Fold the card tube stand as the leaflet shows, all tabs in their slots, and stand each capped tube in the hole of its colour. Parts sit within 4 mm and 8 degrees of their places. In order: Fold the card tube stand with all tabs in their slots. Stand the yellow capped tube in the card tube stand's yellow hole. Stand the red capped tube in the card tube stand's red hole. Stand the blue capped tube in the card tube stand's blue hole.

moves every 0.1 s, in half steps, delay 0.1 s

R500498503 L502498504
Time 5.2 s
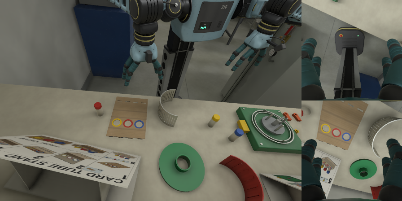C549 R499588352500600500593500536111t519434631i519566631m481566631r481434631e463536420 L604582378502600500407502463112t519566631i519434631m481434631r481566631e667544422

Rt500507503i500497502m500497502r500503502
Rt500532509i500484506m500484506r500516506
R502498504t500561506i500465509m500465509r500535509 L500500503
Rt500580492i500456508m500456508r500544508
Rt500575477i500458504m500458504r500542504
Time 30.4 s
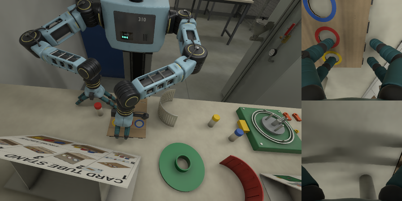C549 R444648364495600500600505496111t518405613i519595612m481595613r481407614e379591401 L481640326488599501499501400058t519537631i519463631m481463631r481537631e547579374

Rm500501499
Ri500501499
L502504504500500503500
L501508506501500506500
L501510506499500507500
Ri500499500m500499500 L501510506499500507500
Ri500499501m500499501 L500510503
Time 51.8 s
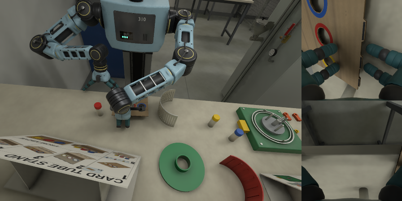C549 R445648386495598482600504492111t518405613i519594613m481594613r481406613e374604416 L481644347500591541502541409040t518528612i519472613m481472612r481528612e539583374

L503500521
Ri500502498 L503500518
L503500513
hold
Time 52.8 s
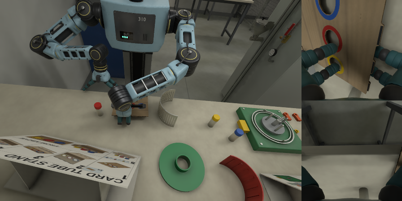C549 R445648386495598482600504492111t518405613i519595612m481595613r481406613e374604416 L481645351499591542503542409040t518528612i519472613m481472612r481528612e542583374

R502502501515502504500 L503494505
R502502501517500504500 L502490507
R502502501517500504500 L502486507
R502502501517500504500i500500499 L502484507496500502500
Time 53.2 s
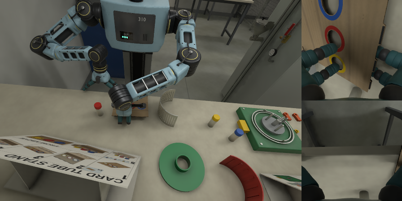C549 R445648387495599489600504492111t518405613i519594613m481595613r481406613e375604415 L481644351499591542503542409040t518528612i519472613m481472612r481528612e543583374

R502502501517500504500 L501482508492500501500
R500502500515500504500i500501499 L502480510487500500500
R499504502512500505500 L501476511484500500500
L503476513480500499500
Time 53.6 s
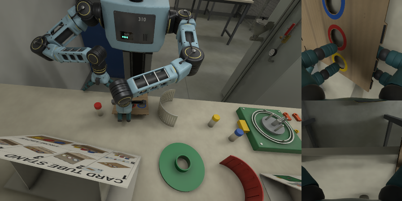C549 R445647387495600498600504492111t518405613i519592614m481595612r481406613e376604414 L481641352499593537503537407040t518528612i519472613m481472612r481528612e546582374

Ri500503497 L503474515477500499500
L502474517474500499500
Ri500502498 L500476518474500499500
Ri500501499 L502480517474500499500e521472500
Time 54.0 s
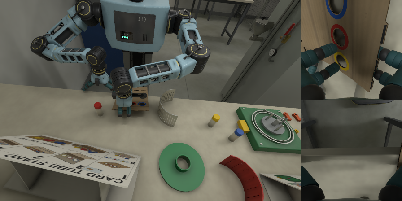C549 R445647387495600499600504493111t518405613i519594613m481595612r481406613e376604413 L481638354500596527503527404040t518528612i519472613m481472612r481528612e550578374

Rm500500501 L501482514479500500500
L501488511
R502504501 L501492508493500499500
Rm500497503
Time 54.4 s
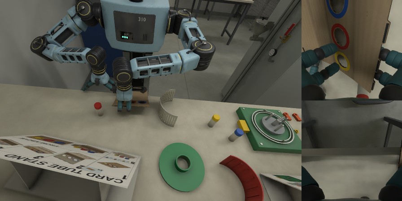C549 R445648387495600499600505493111t518405613i519594613m481598610r481406613e376604413 L481634356499599514503514401040t518528612i519472613m481472612r481528612e554574374

Rm500496504
Rm500495504
Rm500494505
hold
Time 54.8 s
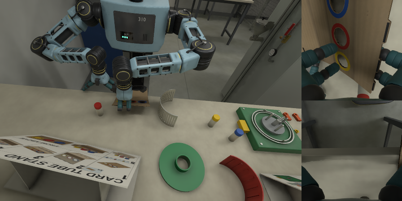C549 R445647387496600499600504493111t518405613i519594613m481596611r481406613e376604413 L481634356500599513504513401040t518528612i519472613m481472612r481528612e554574374

hold
R497508500m500496503 L500500497
R497512497 L501500493
R498512490 L502502488
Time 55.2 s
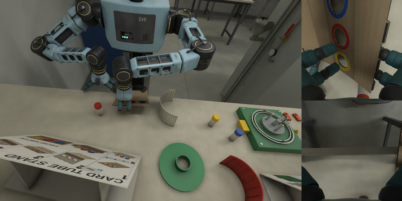C549 R445647387496600499600504493111t518405613i519594613m481594613r481406613e376604413 L481634356500599514503514401040t518528612i519472613m481472612r481528612e553574374

R499510486 L502502486
R500508479 L500502482
R498508475 L500502479
R496508471m500497502 L499502476
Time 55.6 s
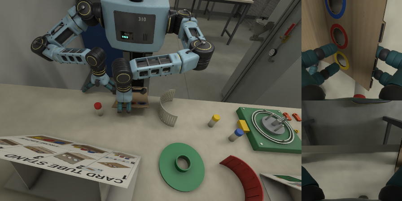C549 R445648385496600499600504494111t518405613i519594613m481594613r481406613e377604413 L481635353500599514503514401040t518528612i519472613m481472612r481528612e553574374

R497506469 L501500474
R499506470m500498502 L501500474
R499506470 L499500473
R499506473m500498501 L499500476
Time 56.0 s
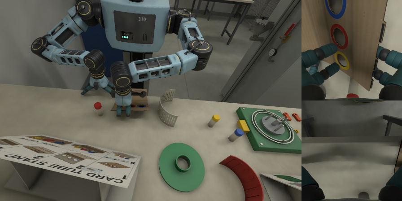C549 R445648380496600500600504494111t518405613i519594613m481594613r481406613e378604411 L481635349500599514503514401040t518528612i519472613m481472612r481528612e551574373

R498506477m500498502 L500500479
R498506480 L501500483
R499506486 L502500488
R499506492 L501500493
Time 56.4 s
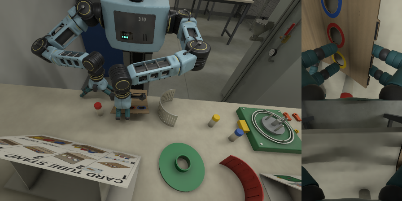C549 R445648376496600500600504494111t518405613i519595612m481595612r481406613e379604410 L481635346500599514503514401040t518528612i519472613m481472612r481528612e549575373

Ri500499501
Rm500497503
hold
Ri500498502m500496503
hold
R500506497i500497503m500495504
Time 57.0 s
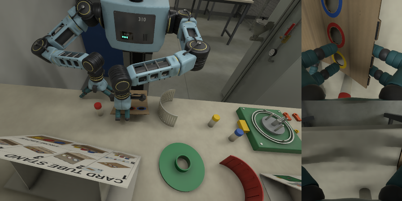C549 R445648376496600500600504493111t518405613i519596611m481594613r481406613e379604409 L481635345500599513504513401040t518528612i519472613m481472612r481528612e549575373

R499506494i500497503 L503498500
R498506490i500497503 L503498497
R497506487m500497502 L501500493
R497506482i500497503 L501500490
R498506475m500498502 L502502486
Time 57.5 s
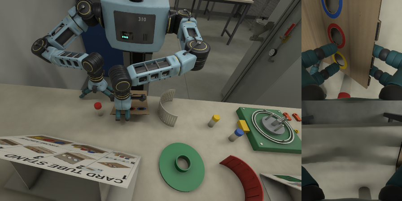C549 R445648374496600499600504494111t518405613i519595612m481594613r481406613e379604409 L481635344500599513503513401040t518528612i519472613m481472612r481528612e548575373

R497506472 L501502483
R497504469i500497502 L501502480
R499504470m500498502 L501500477
R499502470 L499500476
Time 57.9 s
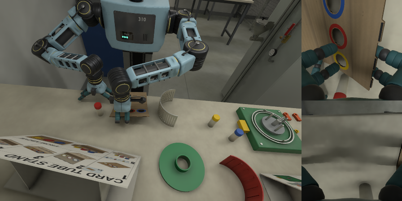C549 R445648370496600500600504494111t518405613i519596612m481595612r481406613e381604407 L481636342500599514503514401040t518528612i519472613m481472612r481528612e547575373

R499504473 L499498476r500499500
R498506475 L500500479
R498508477 L501500483
R498506483 L500500487
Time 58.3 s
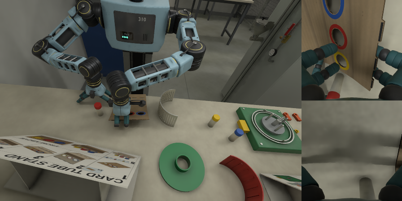C549 R445648366496600500600504494111t518405613i519593614m481594613r481406613e382604406 L481636338500599514503514401040t518528612i519472613m481472612r481528613e544575373

R497506487
Ri500499501 L501498496r500499499
hold
Ri500499500m500498501
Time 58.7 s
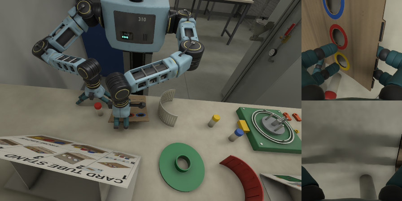C549 R444648364496600500600504494111t518405613i519593614m481594613r481406613e383604405 L481636336500599514504514401040t518528612i519472613m481472612r481528613e543575373

Ri500499501
hold
hold
R497498500
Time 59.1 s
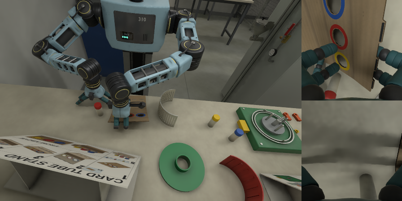C549 R444648364496600500600504494111t518405613i519594613m481593614r481406613e383604405 L481636336500599514504514401040t518528612i519472613m481472612r481528612e543575373

R499490502m500500499
R499480502
R500472500m500502498
R500468497502494504500i500501499
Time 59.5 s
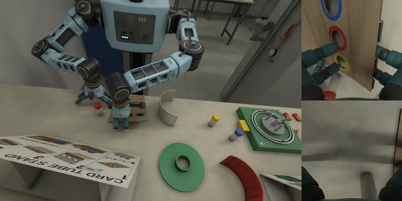C549 R444646364495600500600505493111t518405613i519594614m481590616r481406613e383604404 L481636335500599514503514401040t518528612i519472613m481472612r481528612e543575373

R498468493500484503500m500506495
R497474497502478501500
R496482505500478500500m500505495e491480495
R498490509500484500500m500502498
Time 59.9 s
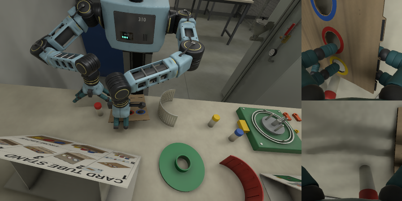C549 R443641363494600500600506501111t518405613i519594613m481594613r481406613e383602403 L481636336500599513503513401040t518528612i519472613m481472612r481528612e543575373

Rm500501499 Lr500501501
Rm500501499
hold
hold
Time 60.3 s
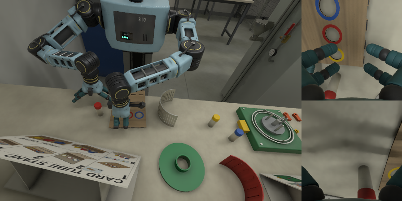C549 R443641364494600499600506506111t518405613i519594613m481594613r481406613e382600403 L481636336500599513503513401040t518528612i519472613m481472612r481528612e543575373

R498498512 L502502501504500501500
R495498522 L500502500507500501500
R488498529 L500506500513498500500
R486500532 L498508499516498500500
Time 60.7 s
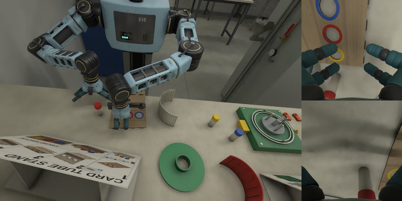C549 R443640365494600499600506506111t518405613i519594613m481594613r481406613e381600403 L481636335500599516504516401040t518528612i519472613m481472612r481529613e543575373

R487504534 L500510497517496501500
R493508533 L498512496519496503500
R498514527 L500512497520496501500
R502520520502498501500 L501512498520498501500
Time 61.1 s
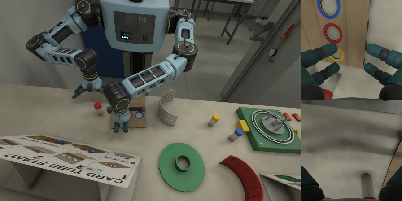C549 R441641370494600499600506506111t518405613i519594613m481594613r481406613e378599407 L480637335499597525505525403040t518528612i519472613m481472612r481529613e538577374

R502522510 L501508498517498501500
R503522505 L501508498513498500500
R503520503500500500500 L502510501507498501500
R503518503 L503514503
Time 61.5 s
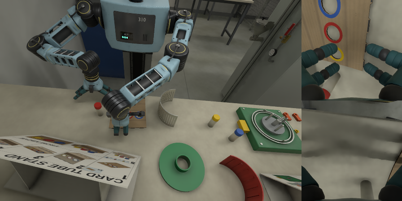C549 R441644372493600500600507507111t518405613i519594613m481594613r481406613e377600408 L480639334498594535506535406040t518528612i519472613m481472612r481529613e530579375

R503516503 L503518505
R503516503 L503522505500500500500
R500512503 L503522505
R500512503 L503522505
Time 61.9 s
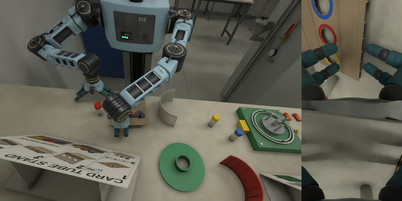C549 R441647372494600499600506507111t518405613i519595613m481594613r481406613e377601409 L480643335498593536507536407040t518528612i519472613m481472612r481529613e528580376

hold
hold
hold
Ri500499501
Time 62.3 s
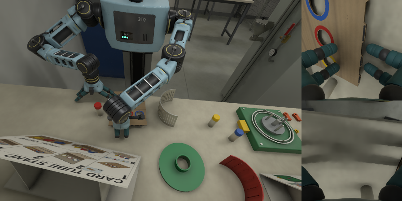C549 R441648372496600499600504507111t518405613i519595612m481595613r481406613e377601410 L480645335498593536507536407040t518528612i519472613m481472612r481529613e528582376

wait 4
Ri500498502
L505498504
hold
hold
hold
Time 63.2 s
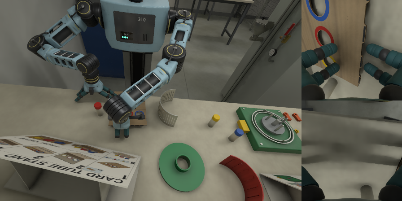C549 R441648372496600499600504507111t518405613i519595612m481595613r481406613e377601410 L480645335498593536507536407040t518528612i519472613m481472612r481529613e529582376

Ri500497502
hold
L501500506
L501502511
Ri500499501 L502504517
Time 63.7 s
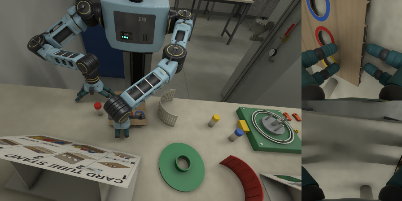C549 R441648372497600500600503507111t518405613i519594613m481594613r481406613e377601410 L480645335498593536507536407040t518528612i519472613m481472612r481529613e529582376

L502504523
L502496525
L502482523
L502468520497502500500
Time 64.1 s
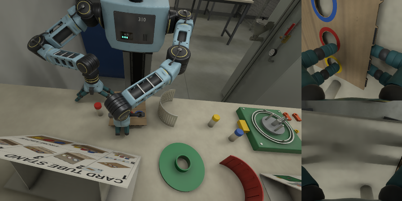C549 R441648372497600500600504507111t518405613i519595612m481594613r481406613e377601410 L480645338498593536507536407040t518528612i519472613m481472612r481529613e533582375

L502460517493502499500
L502456520489500501500
L499452523486500501500
L500450528483500499500
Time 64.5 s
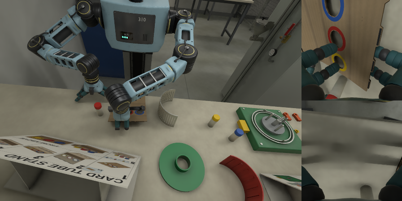C549 R441648372496600499600504507111t518405613i519595612m481595613r481406613e377601410 L480640341498595533506533406040t518528612i519472613m481472612r481529613e539580374

L496450533480500499500
L495452537478500498500
L495452540477500499500
L495454543477500499500r500499499
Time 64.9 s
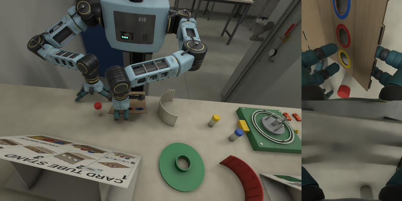C549 R441648372496600499600504507111t518405613i519595612m481595613r481406613e377601410 L479631346499598520506520402040t518528612i519472613m481472612r481529613e546575373

L494458547477500499500
Ri500497502 L490462552477500499500
L489464556478500498500
L488466561483500499500
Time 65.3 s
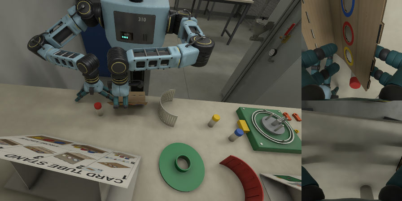C549 R441648372496600499600504507111t518405613i519594613m481595613r481406613e377601410 L478625353499600507507507400040t518528612i519472613m481472612r481528612e551570373

L490470562
Ri500499501 L491474563
L490480565
L490486565
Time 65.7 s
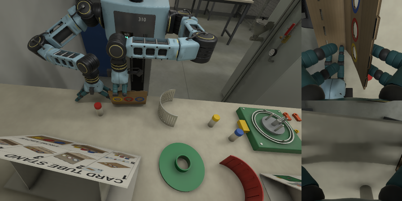C549 R441648372497600500600503507111t518405613i519594613m481594613r481406613e377601410 L476620362500600500507500400040t518528612i519472613m481472612r481528612e552566374

L491492563
L492496559
L495498553
L497500544
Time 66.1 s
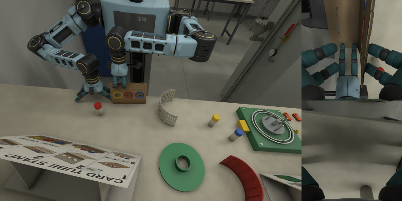C549 R441648372496600500600504507111t518405613i519595612m481595613r481406613e377601410 L475619372500600501507501400040t518528612i519472613m481472612r481528612e551565374

L499500533
L500500521t501500500
hold
hold
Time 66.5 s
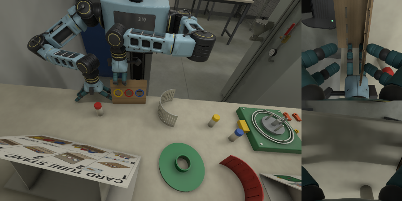C549 R441648372496600500600504507111t518405613i519595612m481595612r481406613e377601410 L474619377500600501507501400040t519528612i519472613m481472612r481528612e550565373

hold
Lt499500500
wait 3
L502500501
hold
hold
L500504516
L498508527
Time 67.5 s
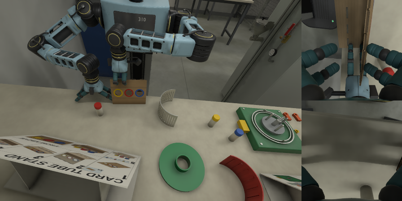C549 R441648372496600499600504507111t518405613i519595612m481595612r481406613e377601410 L474619377500600501507501400040t518528612i519472613m481472612r481528612e550565373

L499512538
L499514541
L502518541
L504522539
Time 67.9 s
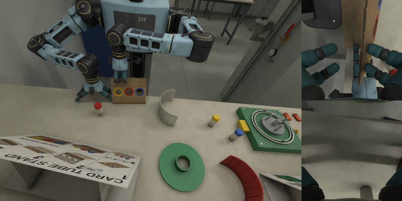C549 R441648372496600499600504507111t518405613i519595612m481595612r481406613e377601410 L474621383500600501507501400040t518528613i519472613m481472612r481528612e549566373

Ri500497503 L505528538
Rm500499501 L506532536
L507536532r500500501
L507536526
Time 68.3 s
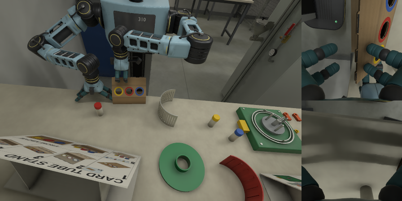C549 R441648372496600499600504507111t518405613i519595612m481595612r481406613e377601410 L474624388500600501507501400040t518528613i519472613m481472612r481528612e548567373

Ri500496504 L508538522r500501501
L509538518
Ri500495504m500498502 L510538513
L509536511
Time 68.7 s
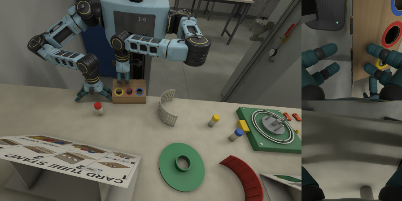C549 R441648372496600499600504507111t518405613i519596612m481596612r481406613e377601410 L475630391500600501507501400040t518528612i519472613m481472612r481528613e548570373

L508532509
Ri500495504m500497502 L505528507
Rm500498502
Rm500498502 L502510501
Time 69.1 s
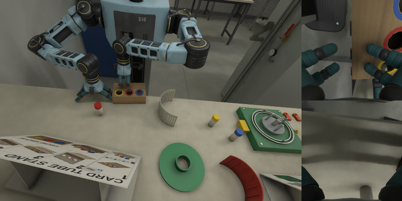C549 R441648372496600500600504507111t518405613i519594613m481594613r481406613e377601410 L476636393500600501507501400040t518528612i519472613m481472612r481529613e548572373

Lt501500500
Ri500497503 L502502501
Lr500499499
Ri500497503
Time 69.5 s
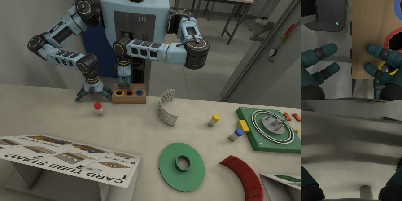C549 R441648372496600500600504507111t518405613i519594613m481595613r481406613e377601410 L476637393500600501507501400040t519528612i519472613m481472612r481529613e548573373

L501498498
L502488494500498500500t499500500
Ri500495504m500497503 L503478490500496500500
L504470483496496499500t499501501
Rm500496503 L505464478490498499500
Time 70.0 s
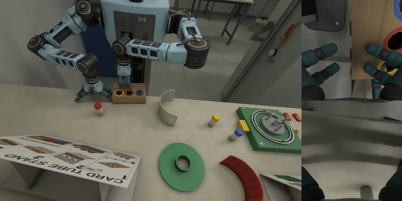C549 R441648372496600499600504507111t518405613i519595612m481596612r481406613e377601410 L476635392500600501508501400040t519528612i519472613m481472612r481528612e548572373

L506458471486500498500
L504456467484500500500
Rm500498502 L504458467486500498500
L503462469486500498500
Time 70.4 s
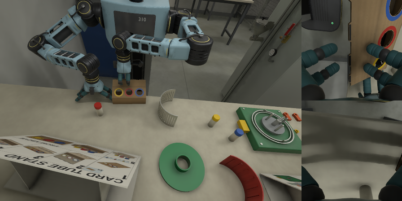C549 R441648372497600500600503507111t518405613i519593614m481593614r481406613e377601410 L477629388501600495508495400041t518529613i519472613m481472612r481528612e549568373

Rm500499501 L505462465486500498500
Ri500498502 L506460461486500498500
Ri500498502 L508456460483500499500t500499499
Ri500498502 L506458461483500499500e506464505
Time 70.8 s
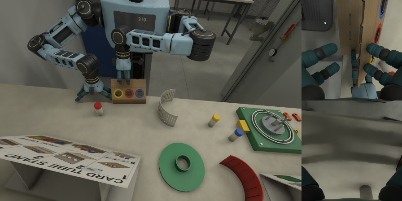C549 R441648372497600500600503507111t518405613i519593614m481594613r481406613e377601410 L477624383501599488508488401041t518529613i519472613m481472612r481528612e550564374

L506462468484500500500
L505470475488500498500
L504480485493500499500
hold
